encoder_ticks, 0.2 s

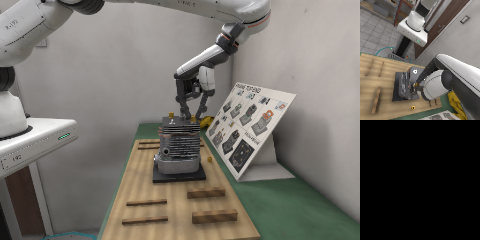R joints -9 51 52 -44 144 144, 625 123 1009, 0 1 -100, -98 20 1, 1, tips 21 50 176, 23 81 178, 10 64 89, -15 61 80, -31 59 72. Torso joints 548. Base. Camera 686 -410 1144, -18 94 -28, 98 18 -1
1942,2632,2644,1551,3691,3690,1,21,50,176,23,81,178,10,64,89,-15,61,80,-31,59,72,548,0,0,2048

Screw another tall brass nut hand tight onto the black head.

1921,2637,2634,1464,3729,3572,1,21,49,176,23,81,177,9,64,89,-15,60,80,-30,59,73,548,0,0,2048
